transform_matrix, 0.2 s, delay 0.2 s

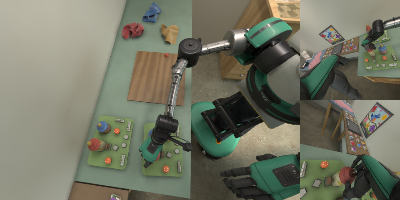R 656 16 135, -1 1 -100, 86 50 -1, 29, tips 15 17 107, 16 77 108, 7 45 62, -10 43 56, -22 42 51. L 438 153 361, 0 0 -100, -100 0 0, 96, tips 15 12 123, 21 -106 124, 4 -106 125, -13 -107 122, -28 -104 102. Base. Camera 655 30 797, -12 -37 -92, -92 39 -3
right matrix: -0.503 0.864 -0.012 0.656 0.864 0.503 0.007 0.016 0.012 -0.007 -1.000 0.135; gripper: 0.029; thumb: 0.015 0.017 0.107; index: 0.016 0.077 0.108; middle: 0.007 0.045 0.062; ring: -0.010 0.043 0.056; little: -0.022 0.042 0.051
left matrix: 0.000 -1.000 -0.001 0.438 -1.000 0.000 0.000 0.153 0.000 0.001 -1.000 0.361; gripper: 0.096; thumb: 0.015 0.012 0.123; index: 0.021 -0.106 0.124; middle: 0.004 -0.106 0.125; ring: -0.013 -0.107 0.122; little: -0.028 -0.104 0.102
base: 0.000 0.000 0.000

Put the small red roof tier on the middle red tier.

right matrix: -0.503 0.864 -0.012 0.650 0.864 0.503 0.007 0.006 0.012 -0.007 -1.000 0.170; gripper: 0.021; thumb: 0.017 0.023 0.106; index: 0.017 0.073 0.107; middle: 0.006 0.044 0.072; ring: -0.010 0.041 0.064; little: -0.021 0.039 0.058
